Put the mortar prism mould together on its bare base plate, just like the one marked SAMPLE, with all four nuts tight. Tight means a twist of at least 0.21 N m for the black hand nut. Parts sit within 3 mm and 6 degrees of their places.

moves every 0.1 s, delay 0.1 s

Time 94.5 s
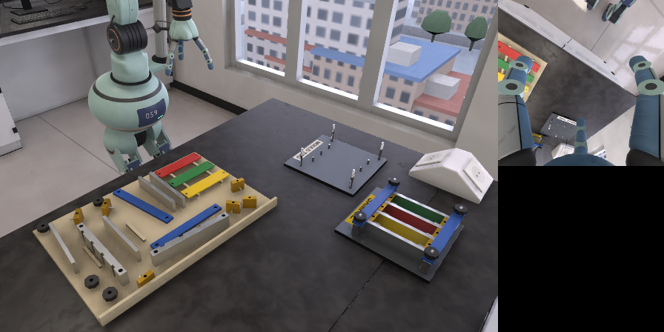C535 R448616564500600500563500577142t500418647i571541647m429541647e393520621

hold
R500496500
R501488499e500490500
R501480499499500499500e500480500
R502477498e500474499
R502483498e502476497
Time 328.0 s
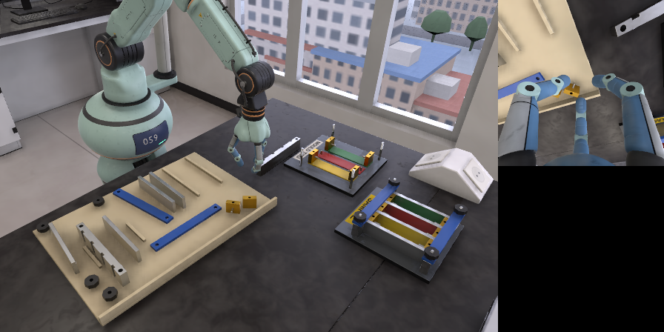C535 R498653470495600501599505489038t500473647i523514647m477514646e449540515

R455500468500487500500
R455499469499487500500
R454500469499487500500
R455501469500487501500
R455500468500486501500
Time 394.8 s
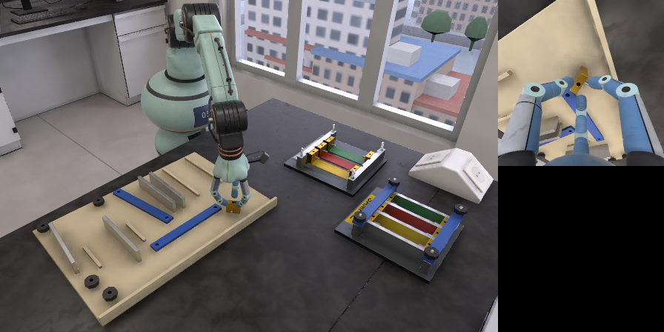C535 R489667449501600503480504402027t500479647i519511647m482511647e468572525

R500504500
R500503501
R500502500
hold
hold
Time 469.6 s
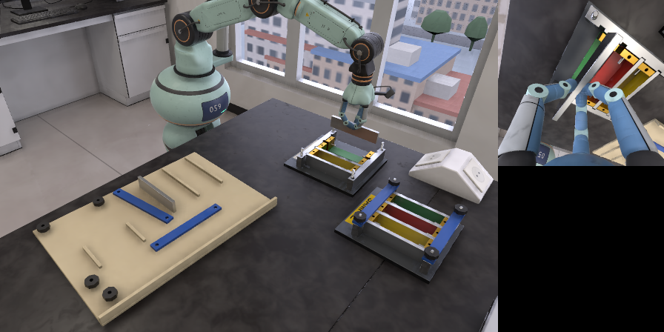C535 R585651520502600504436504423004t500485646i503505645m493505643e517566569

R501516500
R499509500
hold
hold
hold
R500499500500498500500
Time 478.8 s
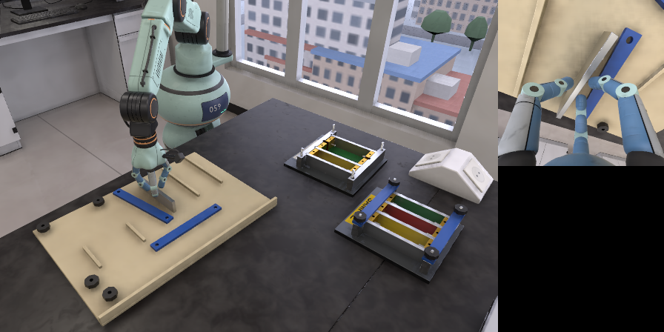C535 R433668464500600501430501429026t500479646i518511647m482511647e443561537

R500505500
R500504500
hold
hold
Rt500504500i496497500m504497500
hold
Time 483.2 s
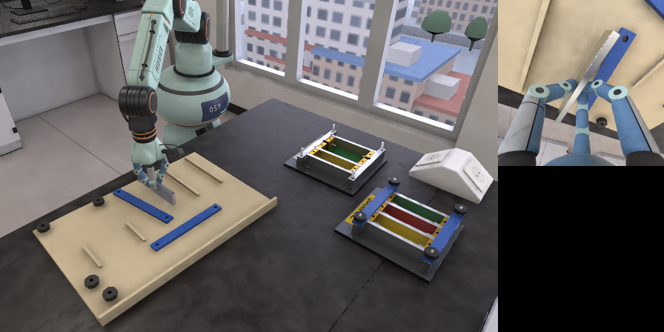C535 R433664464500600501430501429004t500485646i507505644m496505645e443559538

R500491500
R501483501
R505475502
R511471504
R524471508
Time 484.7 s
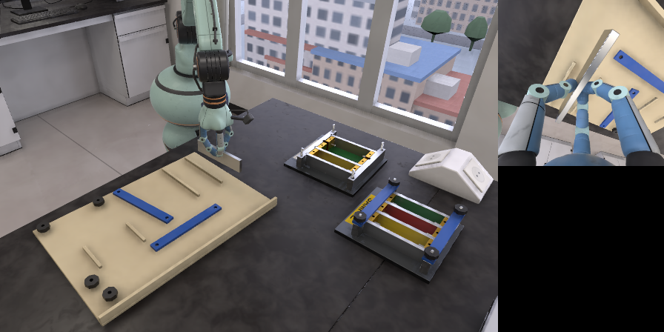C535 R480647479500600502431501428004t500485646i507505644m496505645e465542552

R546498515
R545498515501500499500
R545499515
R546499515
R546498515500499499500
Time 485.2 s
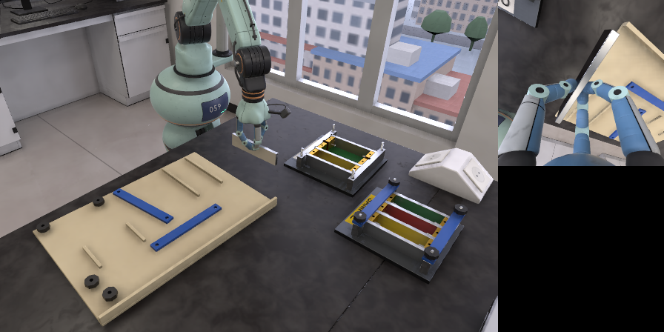C535 R506647488500600502431502428004t500485646i507505644m496505645e477542556

R545498515
R545498515
R545498515501500499500
R545499515
R545499515
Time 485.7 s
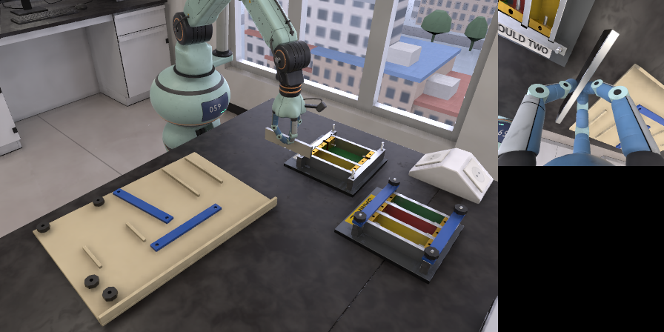C535 R531647496501600503432503427004t500485646i507505644m497505645e489545559

R546499516500499499500
R546499516
R545498515
R545498515501500499500
R545499515
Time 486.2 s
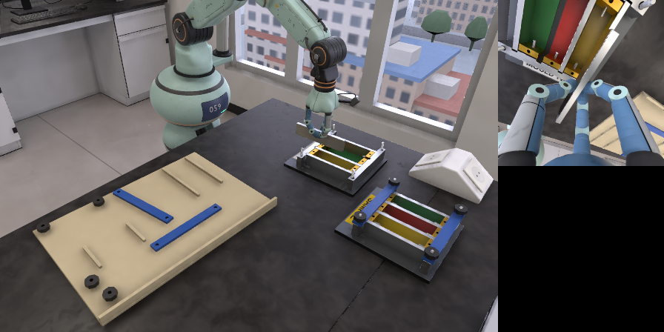C535 R556647504501600503432503426004t500485646i507505644m497505645e501552562

R545501515
R542505514500499499500
R530513510
R518520506
R507520502
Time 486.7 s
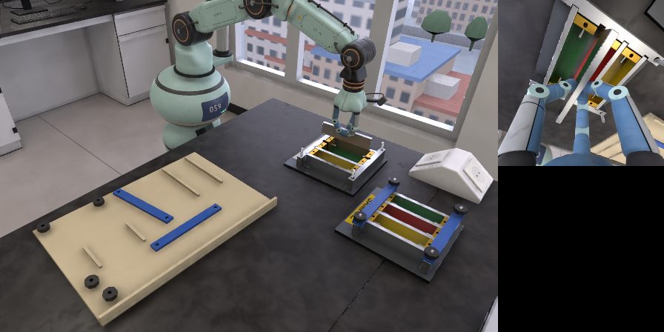C535 R577652511502600504433504426004t500485646i507505644m497505645e513565564

R501516500
R499508500
R499502500
hold
hold
R500499500500501499500
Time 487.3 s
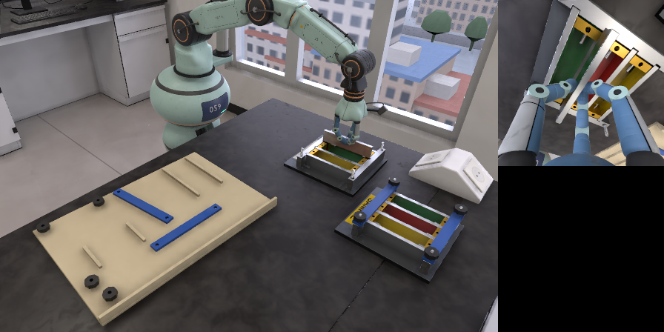C535 R578658511502600504433504426004t500485646i507505644m497505645e515570564

R500499499501502499500
R499499499501502500500
R499500500
R500501501
R500501501
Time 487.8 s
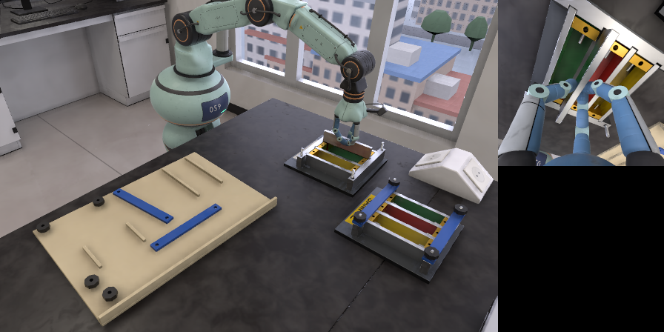C535 R578659510503600505431505428004t500485646i507505644m497505645e515570563

R500502500
R500502500
hold
hold
hold
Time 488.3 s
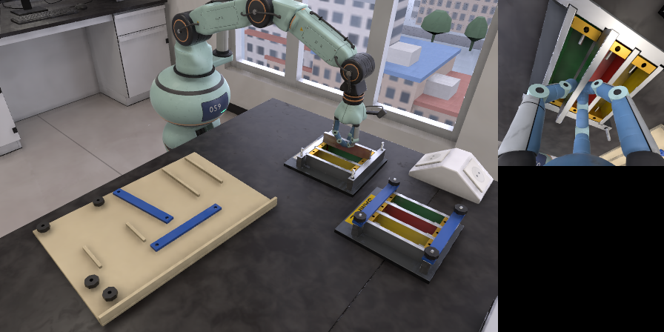C535 R578661511503600505431505428004t500485646i507505644m497505645e515571563

R499501500
R500505500
R500508500
R500508500
R499509500
R499509500
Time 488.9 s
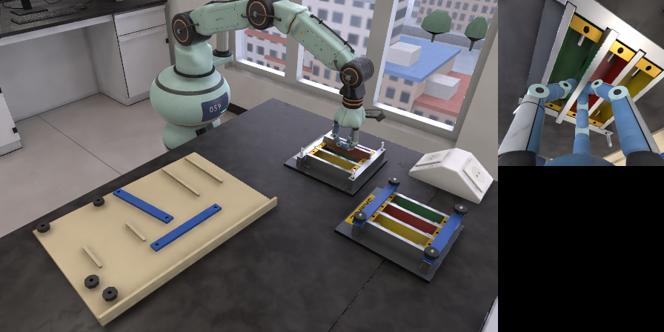C535 R578664511503600505431505428004t500485646i507505644m497505645e516573563

R500508500
R500506500
R500504500
R500502500
hold
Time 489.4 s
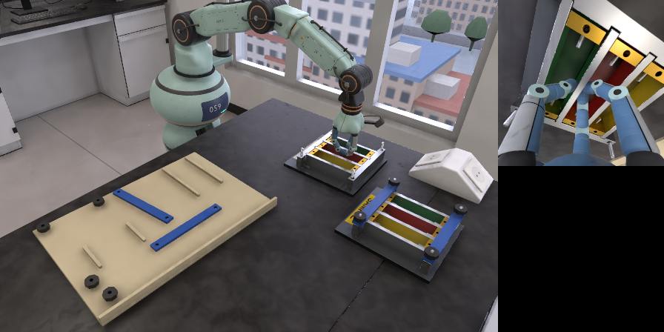C535 R578669510503600505431505428004t500485646i507505644m497505645e516576562

hold
R499501500t500512494i488493492m513491490
Rt500500501i499500500m501500500
Rt500498500i502501500m498501500
Rt500496500i503502500m496502500
R500501501t500494499i506503500m489505500
Rt500493499i507503501m489504500
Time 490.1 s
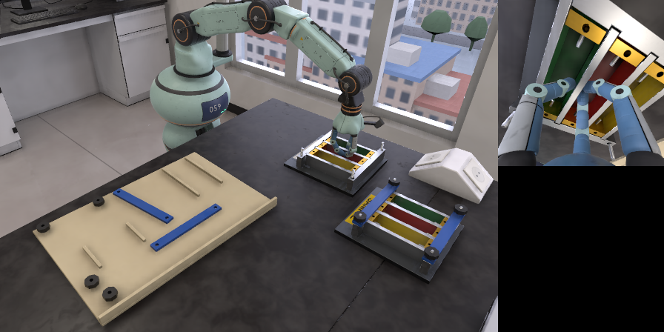C535 R578669510503600505431505428011t500481647i510507644m494507646e516576562

Rt500498500i507503502m490503501
Rt500501500
hold
hold
R500491500i501500501
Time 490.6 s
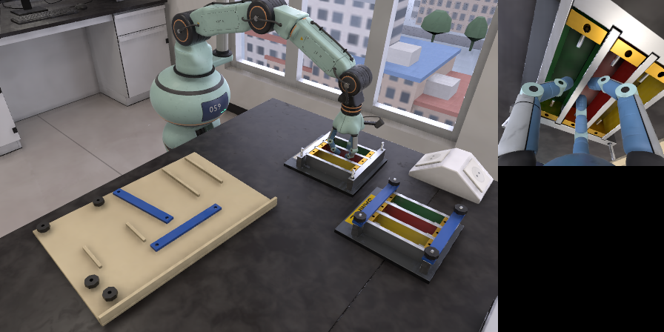C535 R578669511503600505431505428026t500478646i517510646m483511646e516576562

R500480499t500494500i507504500m494503500
R499468499t500490500i509505500m491505500
R494462498
R477470492
R459484485500499500500t500499500
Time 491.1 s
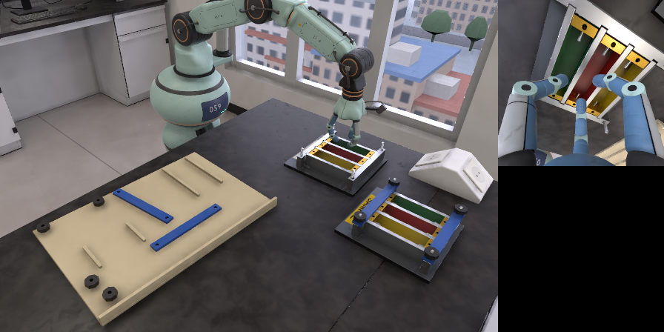C535 R576655510503600504431505427044t500469646i525515646m475515646e514569563

R450494482500498500500
R449498482500498501500
R449500482
R449500482500499501500
R449500482
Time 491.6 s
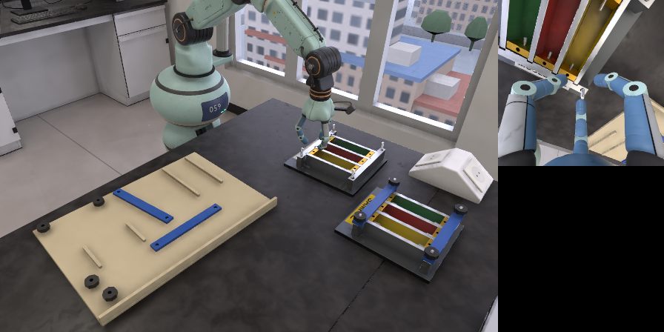C535 R549653500503600504433505426046t500469646i526515646m474516646e501554560

R449500481499499501500
R450500482499498501500
R450499482
R450500482500499501500
R450500482
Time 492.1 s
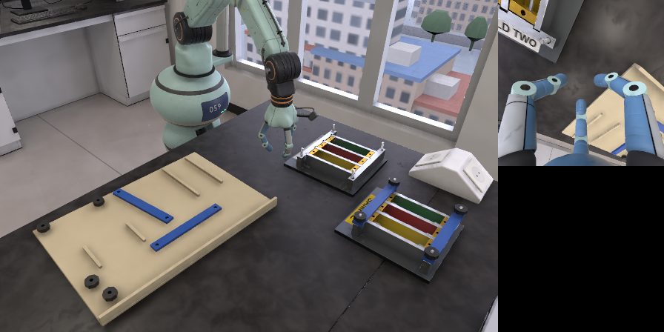C535 R521653491503600503435504424046t500469646i526515646m473516646e487547556

R449500482499498501500
R449500482
R450500482500499501500
R450500482500499501500
R450501482499499501500
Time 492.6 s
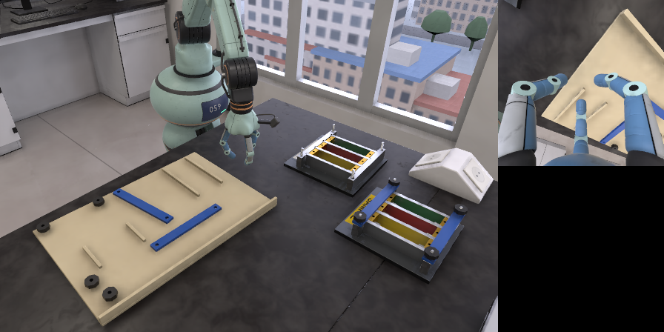C535 R493653481502600503437503423046t500469646i526515646m473516646e474546551

R450501482499499501500
R449500482500498501500
R449499482
R450500482499499501500
R449500482499499501500
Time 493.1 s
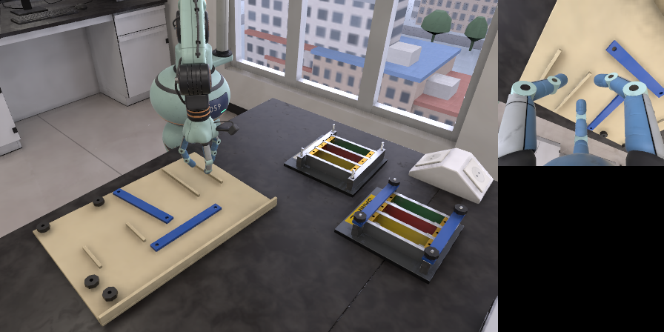C535 R465653471501600503439503421046t500469646i526515646m473516646e461548546

R450500482
R450502482499499500500
R450505481499498501500
R452508483
R456514484499499501500
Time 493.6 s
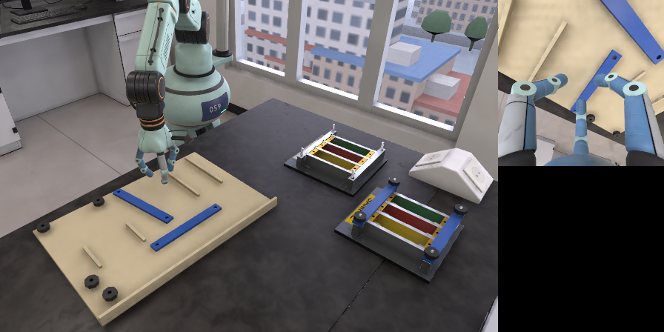C535 R438654461500600502441502419046t500469646i526515646m473516646e447556540

R462519486499499500500
R474520491
R486518495
R496511498
hold
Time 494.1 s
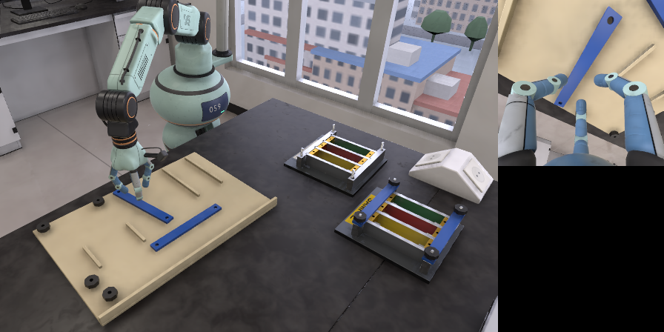C535 R423664456501600501442502419046t500469646i526515646m473516646e437569535

R500500500
hold
R500501500
R500507500
R501514500500499501500
R501518499
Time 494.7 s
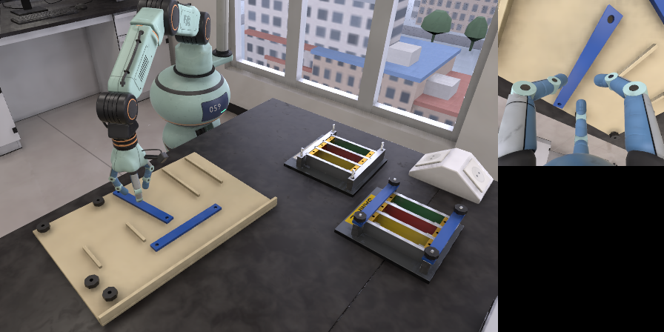C535 R423665456500600501442501419046t500469646i526515646m473516646e437570534

R500518499
R500516500
R500512500
R500508500
R500506500
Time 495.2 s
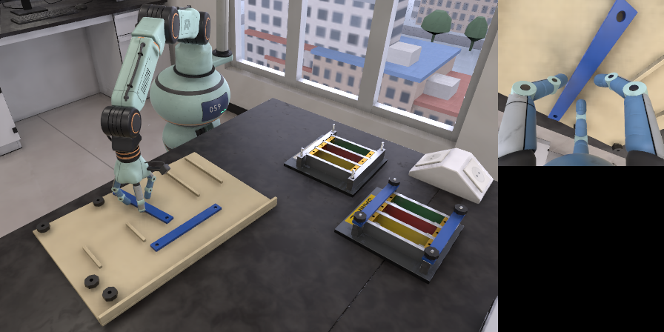C535 R423674456500600501442501418046t500469646i526515646m473516646e437575533

hold
hold
Rt500504500i497498500m504497500
hold
Rt500504500i497498500
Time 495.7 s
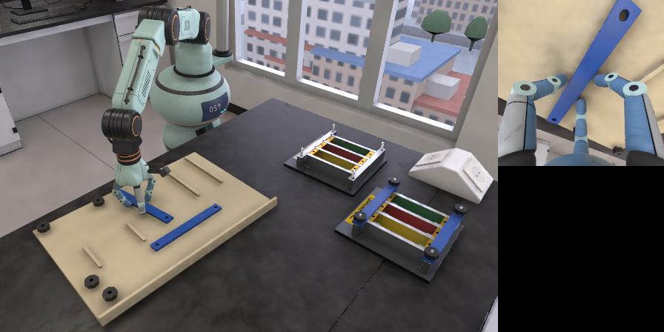C535 R423675456500600501442501418044t500470646i526515646m474515646e437576532

Rt500504500i497498500m504498500
Rt500504500i497498500m504498500
Rt500499500i497498500m504498500
Rt500499500i496498500m504497500
R499500499i496498500m504497500
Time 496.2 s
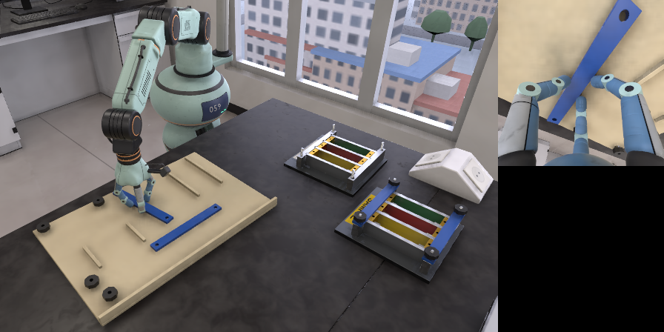C535 R423675456500600501442501418034t500474647i521513646m480512647e437576532

Ri496498500m504497500
R499501499i496497500m505497500
Ri496497500m505497499
Ri496497500m505496499
R500500499i496497500m505496500
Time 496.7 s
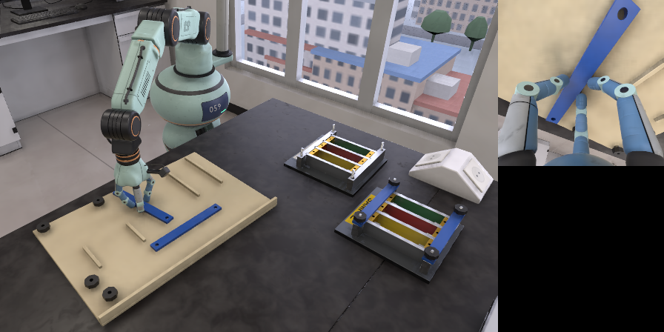C535 R423675455500600501442501418028t500472647i516510647m485510647e437577532

Ri495497500
R499501499i495496499m505496499
R499501499i494496499m506495498
Ri495496499m506495499
R499500499i495496499m506495499
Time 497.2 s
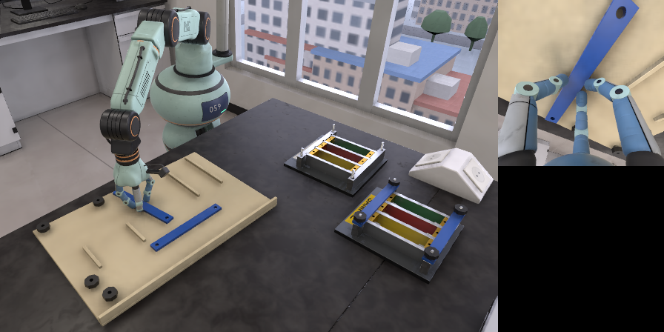C535 R422675455500600501442501418022t500470647i512508647m489507648e437577532

Ri495496499m506495499
R500500499i495496499
Ri499498499m503497498
R500500500t500509497i493495495m509493494
hold
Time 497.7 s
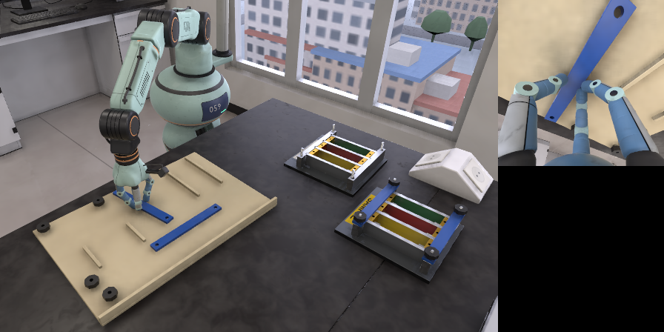C535 R422675454500600501442501418016t500469648i507505647m493505648e437578532

R500500500t500509497i493495496
R500500500i492496496m509494495
Rt500506498i491495495m510494494
Rt500507498i490494494m511493493
Rt500508497i489494493m512493492
Rt500509497i488493492m513492491
Rt500510497i487493492m514491491
Rt500511496i486492491m515491490
Ri485491490m516490489
R500499500t500512495i484491489m517489488
R500497500t500513495i483490489m518489487
R500494500t500514494i482490487m519488486
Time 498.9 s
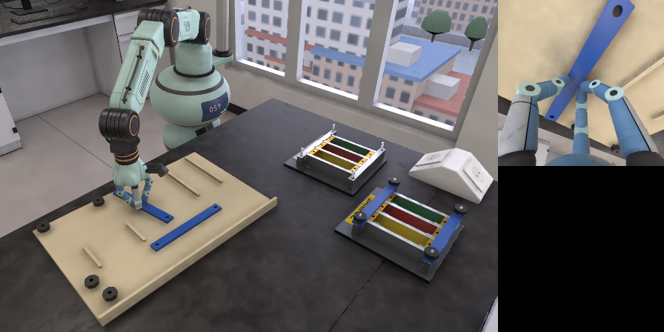C535 R422674454500600501442501418010t500475646i506504646m495503647e437577532

R500492500t500515493i481489486m519488485
R500490500t500516493m520488484
R500490500t500517492i480489484m521487483
R500489500t500518492i479488484m522487482
R500490500t500519492i478487483m523486482
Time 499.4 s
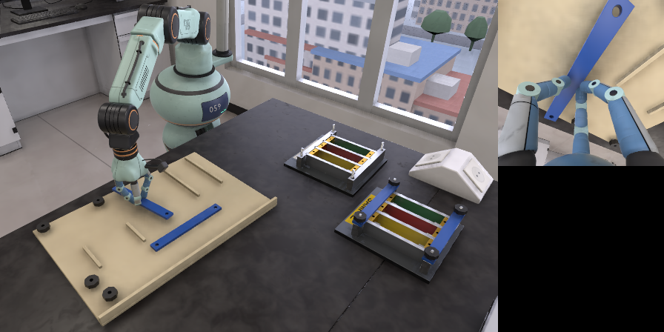C535 R422670454500600501442500418009t500474646i506503646m496503647e437575533

R500493500t500520491i477487482m524486480
Ri476487481m525485479
Rt500521490i475486480m525485478
Rt500522489i475486479m526484477
R500497500t500523489i474485478m527484476
R500491500
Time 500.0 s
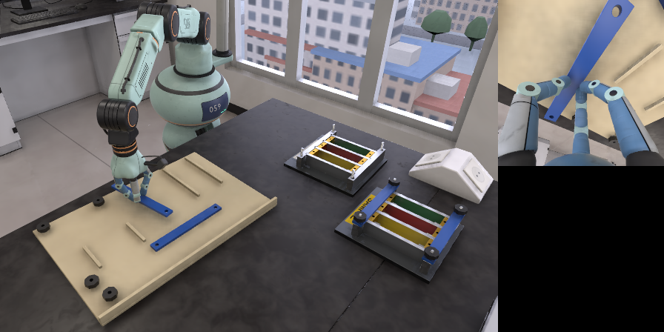C535 R422668454500600501442500418009t500474646i506503646m496503647e437574533

R500484500
R501476501500498499500
R502471501500494499500
R504471500500485500500
R506474499501478500500
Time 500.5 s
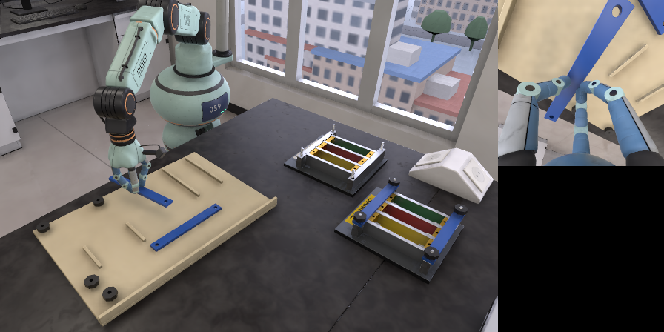C535 R423659454500600500446501416009t500474646i506503646m496503647e437568535

R508480499501474500500
R508486499501473500500
R508491500501474500500
R508494499500474499500
R508496499501473499500
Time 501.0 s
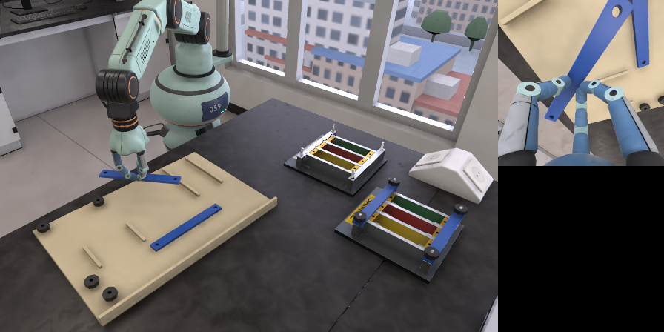C535 R426649454500600502490502401009t500474646i506503646m496503647e439565536

R508498500501473500500
R508500500501474500500
R508499500500474500500
R508500499500474500500
R507499499501475500500
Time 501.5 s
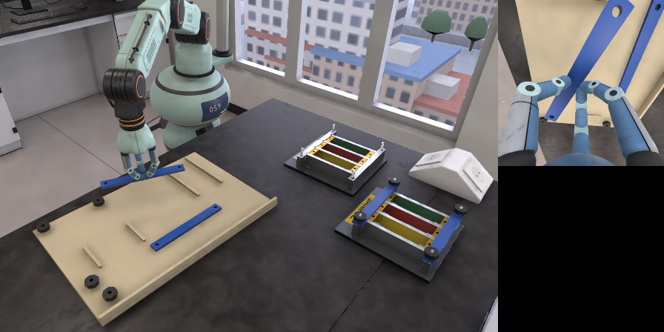C535 R431649454500600502540502408009t500474646i506503646m496503647e442565536

R506500500501478501500
R505500500500481501500
R505500500500485500500
R504500500500490500500
R502500500500495500500
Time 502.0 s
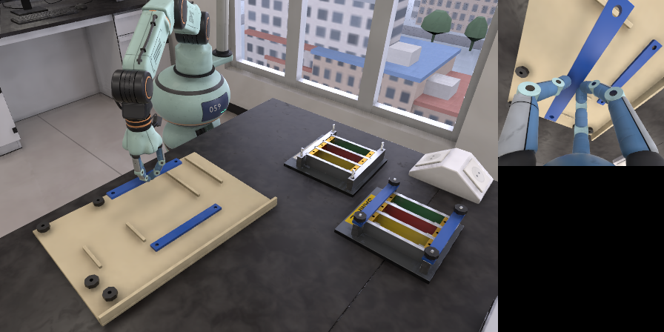C535 R434649453498600502572503431009t500474646i506503646m496503647e444566535

hold
hold
hold
B500501500
B500503500
B500506500
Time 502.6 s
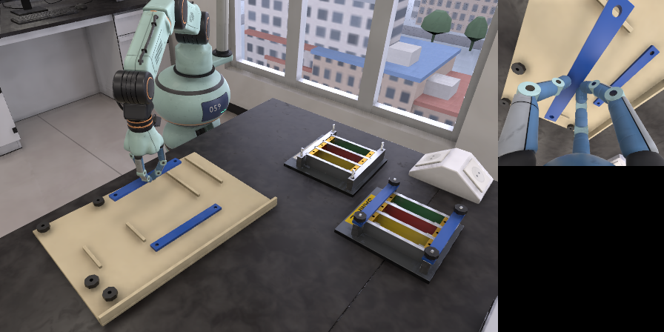C535 R435650453498600502575503434009t500474646i506503646m496503647e444566535

B500509500
B499511500
B499514501
B499516501
B499518500
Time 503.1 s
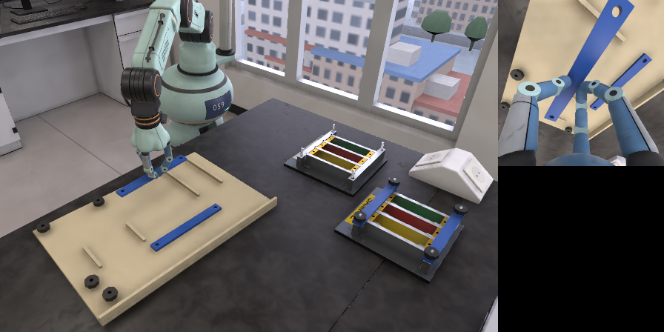C535 R439650458498600502575503434009t500474646i506503646m496503647e447566539

B499520500
B499523501
B499525501
B499527500
B499528500
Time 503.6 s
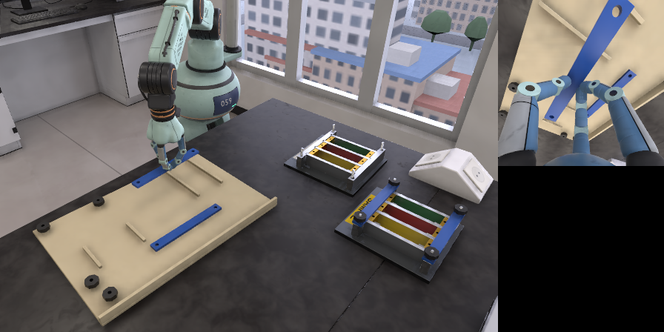C535 R447650467498600502575503434009t500474646i506503646m496503647e455566549

B499530501
B499531501
B499533501
B498535501
B498536501
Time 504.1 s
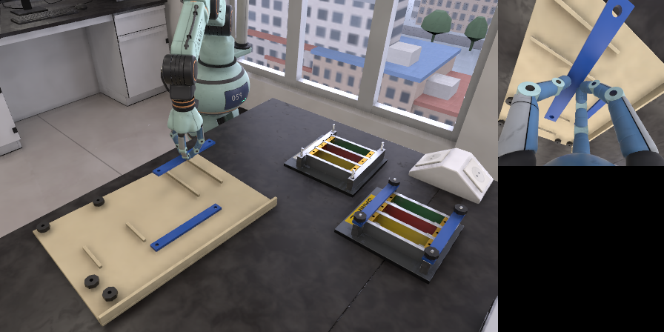C535 R458650480498600502576503435009t500474646i506503646m496503647e466566561

B498537500
B499538500
B499538501
B498538501
B498539501
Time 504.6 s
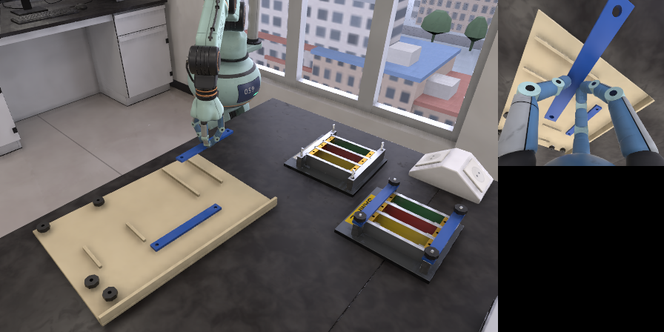C535 R472649497498600502576503435009t500474646i506503646m496503647e479566577

B498540501
B498540501
B499540501
B499539501
B498538501
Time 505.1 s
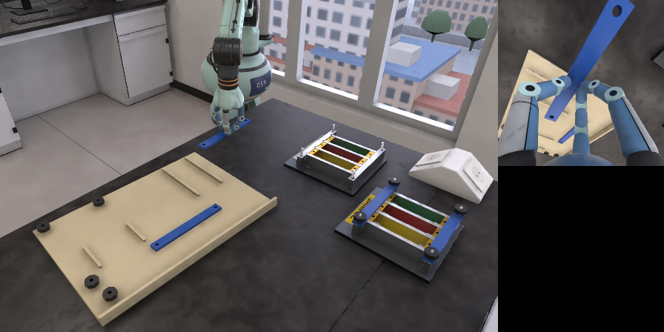C535 R486649514498600502576503435009t500474646i506503646m496503647e493566594

B498538501
B498538501
B499537501
R500499500 B499536500
B499535500
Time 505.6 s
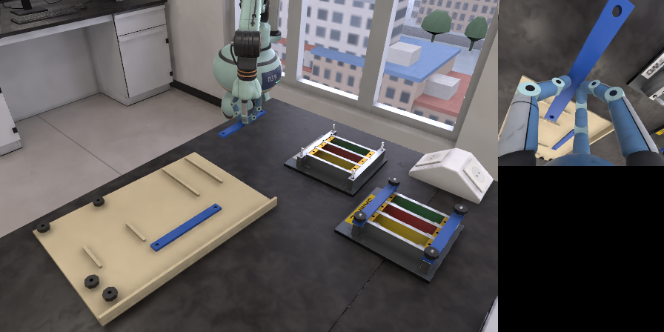C535 R500649530498600502576503435009t500474646i506503646m496503647e506566611

B498534501
B498532501
B499530501
B499528501
B499526500
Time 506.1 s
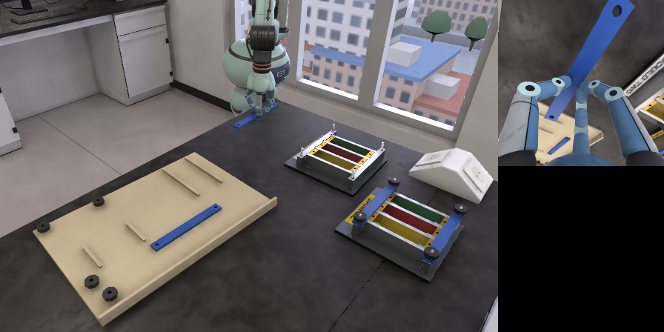C535 R511649544498600502576503436009t500474646i506503646m496503647e518566625

B499525500
B499523501
B499521501
B499518500
B499516500
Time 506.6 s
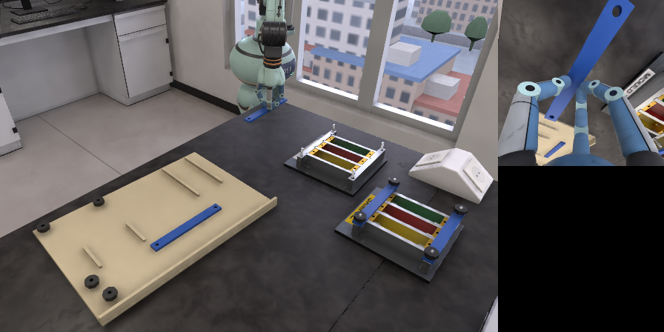C535 R519649554498600502577503436009t500474646i506503646m496503647e526566635

B499514500
B500512500
B500509500
B500506501
B500503500
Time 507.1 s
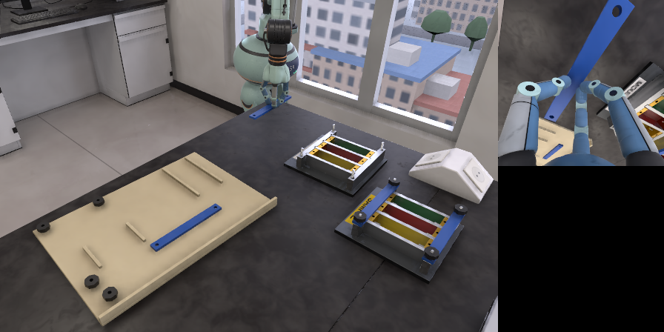C535 R524649559498600502577503436009t500474646i506503646m496503647e531566641

hold
B505500500
B515500500
B525500500
B534500500
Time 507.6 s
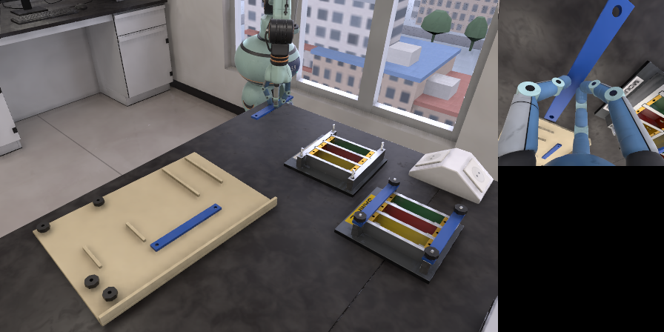C535 R526649557498600502577502436009t500474646i506503646m496503647e533566640

B543500500
B551500500
B557500500
B561500500
B565500500
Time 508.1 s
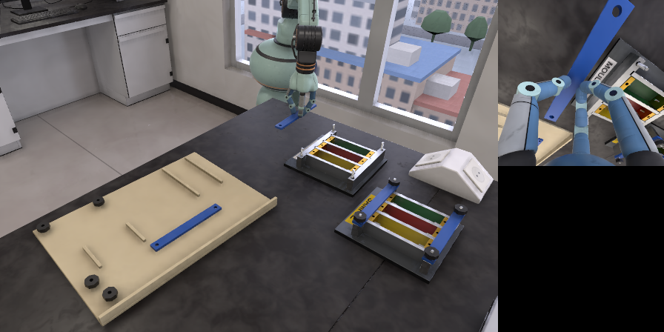C535 R547649539498600502577503436009t500474646i506503646m496503647e552566624

B566500499
B567500499
B567499500
B566499500
B560500500
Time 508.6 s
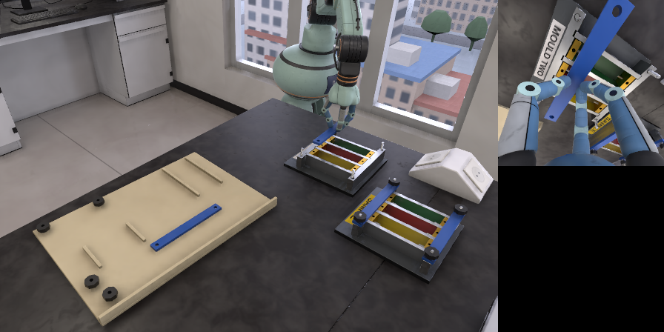C535 R575650515498600502577503436009t500474646i506503646m496503647e580566600

B555500500
B549500500
B542500499
B533500500
B525500500
